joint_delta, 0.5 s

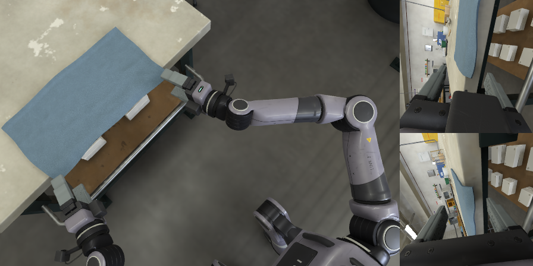R joints 105 40 -98 88 -142 41 158, 689 -193 856, 95 17 -25, -25 -4 -97, 76. L joints 104 39 -95 89 -143 43 158, 686 178 859, 95 -18 -25, -25 5 -97, 76. Torso joints 51. Camera 428 -18 1521, 16 -18 -97, -74 -67 0

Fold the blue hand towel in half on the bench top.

R449512540518457517504500 L453510533518455514510500 T501
